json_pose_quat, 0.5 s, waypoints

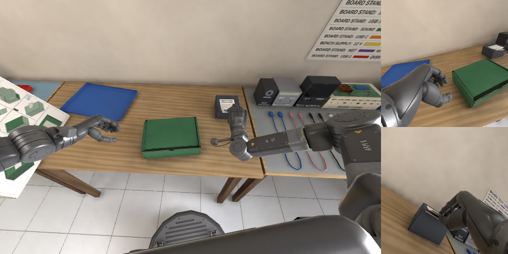R 541 -278 876, 80 -17 -57, 56 -12 82, 0, tips 15 39 123, 21 51 126, 4 51 124, -12 48 121, -27 49 109. L 444 215 939, 5 -52 -85, -98 15 -15, 26, tips 15 -26 125, 21 -67 125, 4 -67 125, -13 -68 121, -28 -70 109. Base. Head -9 51. Camera 76 -12 1412, 60 -10 -79, -16 -99 0
{"right": {"position": [0.541, -0.278, 0.876], "rotation": [0.361, 0.688, 0.559, 0.291], "gripper": 0.000, "thumb": [0.015, 0.039, 0.123], "index": [0.021, 0.051, 0.126], "middle": [0.004, 0.051, 0.124], "ring": [-0.012, 0.048, 0.121], "little": [-0.027, 0.049, 0.109]}, "left": {"position": [0.444, 0.215, 0.939], "rotation": [0.151, 0.611, -0.744, 0.226], "gripper": 0.026, "thumb": [0.015, -0.026, 0.125], "index": [0.021, -0.067, 0.125], "middle": [0.004, -0.067, 0.125], "ring": [-0.013, -0.068, 0.121], "little": [-0.028, -0.070, 0.109]}, "base": [0.000, 0.000, 0.000], "head": [-0.160, 0.898]}

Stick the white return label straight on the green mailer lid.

{"right": {"position": [0.510, -0.272, 0.920], "rotation": [0.360, 0.688, 0.558, 0.291], "thumb": [0.016, 0.050, 0.120], "index": [0.020, 0.042, 0.123], "middle": [0.004, 0.049, 0.123], "little": [-0.027, 0.050, 0.109]}, "left": {"thumb": [0.016, -0.026, 0.125], "index": [0.021, -0.068, 0.125], "ring": [-0.012, -0.067, 0.121]}, "head": [-0.158, 0.898]}
